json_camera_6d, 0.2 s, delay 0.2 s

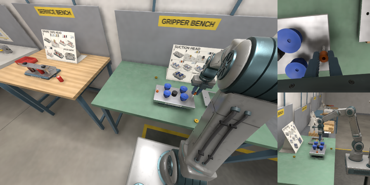R 377 1 617, 0 66 75, 97 19 -17, 17. Base. Head 14 49. Camera 589, 0 -66 -75
{"arm": {"position": [0.377, 0.001, 0.617], "rotation": [0.256, -0.728, 0.636, 0.967, 0.190, -0.172], "gripper": 0.017}, "base": [0.000, 0.000, 0.000], "head": [0.251, 0.852]}

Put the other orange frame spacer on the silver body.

{"arm": {"position": [0.377, 0.004, 0.621], "rotation": [0.256, -0.728, 0.636, 0.967, 0.189, -0.172], "gripper": 0.000}, "base": [0.000, 0.000, 0.000], "head": [0.249, 0.851]}
